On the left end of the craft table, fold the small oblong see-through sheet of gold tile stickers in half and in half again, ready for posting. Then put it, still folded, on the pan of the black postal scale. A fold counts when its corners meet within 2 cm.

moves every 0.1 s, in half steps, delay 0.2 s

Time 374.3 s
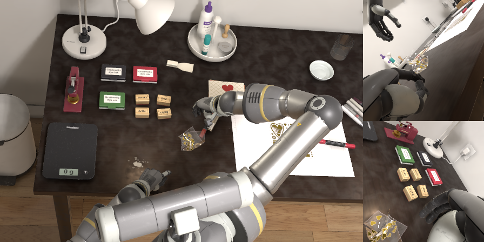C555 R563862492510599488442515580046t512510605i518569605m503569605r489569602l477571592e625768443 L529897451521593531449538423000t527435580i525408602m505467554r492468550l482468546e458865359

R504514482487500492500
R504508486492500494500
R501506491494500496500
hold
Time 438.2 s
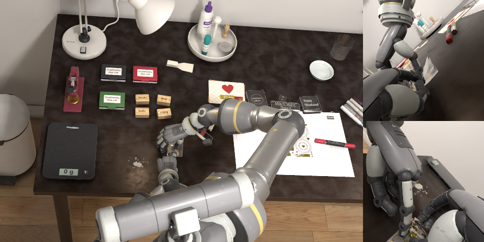C555 R537896486485599496404485476022t513523604i518557606m503557605r489557603l477559592e617812460 L538902470500594534500534406000t527435580i524409603m505467554r492468550l482468546e483866374

L486502503
Rt498494501 L488502502
L491502503
L495506504
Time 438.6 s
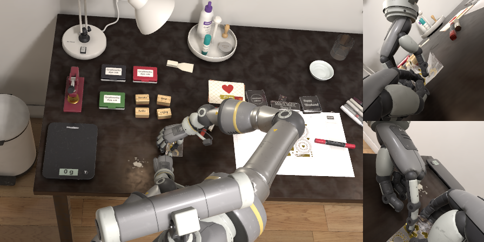C555 R537896486485599496404485476022t513522604i518557606m503557605r489557603l477559592e617812460 L535902470500594534500534406000t527435580i524408602m505467554r492468550l482468546e481866374

Rt497494501 L496508501
L498508501
hold
hold
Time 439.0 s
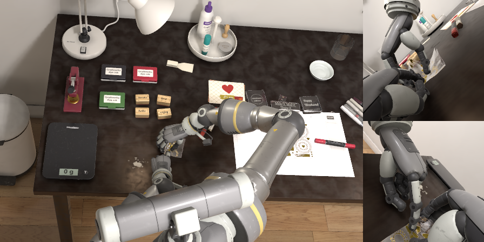C555 R537896486485599496404485476022t513522604i518557606m503557605r489557603l477559592e617812460 L534902470500594535500535406000t527435580i525407601m505467554r492468550l482468546e481866374

Rt498494501 L499500503i499502501
L499498504
Ri500499499 L502498506i499503501
Rt498493501 L502500506
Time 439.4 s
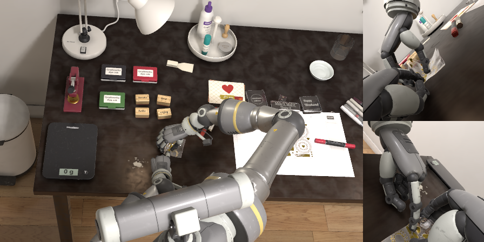C555 R537896486485599496404485476022t513522604i518558606m503557605r489557603l477559592e617812460 L534902471500594535500535406000t527435580i524408602m505467554r492468550l482468546e481866374

L502504506
L501506504
L501508502
Li500500501
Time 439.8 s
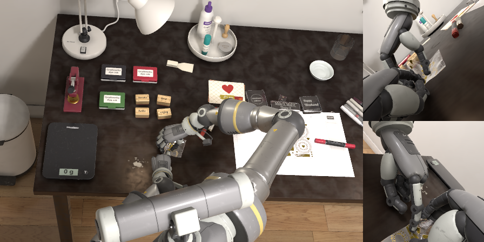C555 R537896486485599497404485476022t512522605i518557605m503557605r489557603l477559592e617812460 L534902471500594535500535406000t527435580i524409602m505467554r492468550l482468546e482866374

Ri500500501 Li500500501
hold
Li501501500
hold
hold
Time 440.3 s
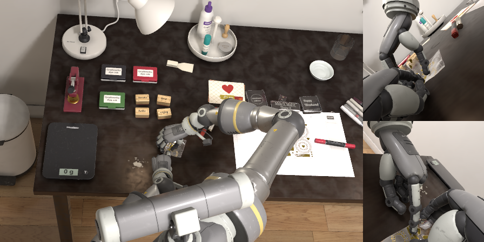C555 R537896486485599497404485476023t512521605i518557606m503557605r489557603l477559592e617812460 L534903471500594535500535406000t527435580i524407602m505467554r492468550l482468546e482866374

R499504498502504489500t499494501 Li500502500
R499500498503510480500
R500498500502520487500
R505498502501528497500t500498500 Li499503501
R508498504501528502500t501503499i499499499 L500504500i499503502
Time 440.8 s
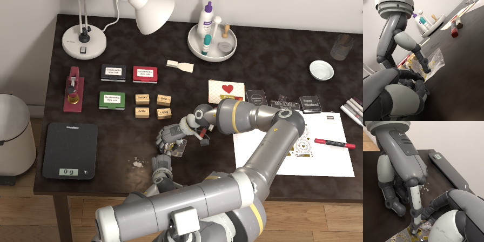C555 R537896486495600499402494484028t511517605i518557606m503557605r489557603l477559592e618811460 L534903472500594535500535406000t527435580i525406601m505467554r492468550l482468546e482866374

R507500502501524502500t502505499 Li499504502
R506502500500514500500
R506502500500506500500
R504502501501504502500i501498500 Li499505502
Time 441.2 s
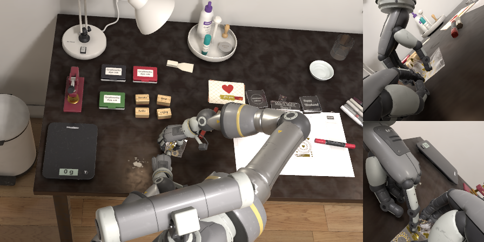C555 R538896486494600500400494501024t512521605i517558605m503557605r489557603l477559592e621810458 L534903472500594535500535406000t527435580i525406601m505467554r492468550l482468546e482866374

R504502501499502504500
R504506499498500513500
R504508499500498517500 Li498506502
R504506501502500512500i500497499
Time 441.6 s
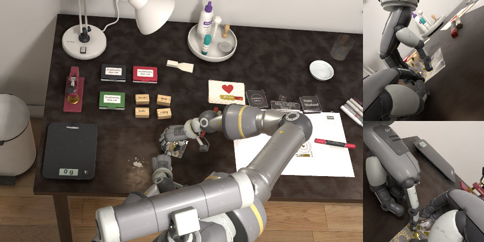C555 R539896486488599500401488502024t513521604i518558606m503557605r489557603l477559592e622810457 L534903472500594535500535406000t527435580i525407602m505467554r492468550l482468546e482866374

Rt500501500i500496499
hold
R500506500 Li498506502
Ri499495499 L498506501498498501500
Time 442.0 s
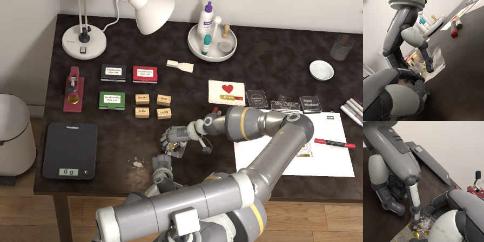C555 R539896486483599501401483502024t513522604i518559605m503557605r489557603l477559592e622810456 L534903472500594535500535406000t527435580i525407602m505467554r492468550l482468546e482866374

R500506500499500496500t499500500 L500504500498494511500
R498506501498500494500 L502502499498490524500
R498506501500498494500i500494499 L504502499498488530500i497507502
R498508501499498492500 L504502499498488530500
R498508501499500492500 L504500499497490527500
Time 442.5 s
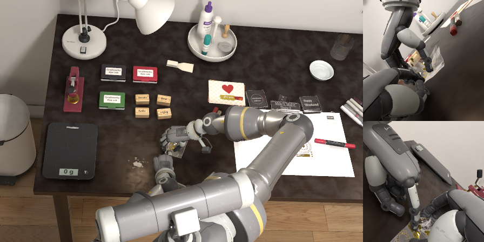C555 R539896486486599501401486502023t513522604i517557605m503557605r489557603l477559592e622810457 L535902471484592535500535406000t527435580i525407602m505467554r492468550l482468546e487866376

R500506500500500494500 L504502499497492522500
L502502499498494513500i499506502e522502503
Ri500496500
hold
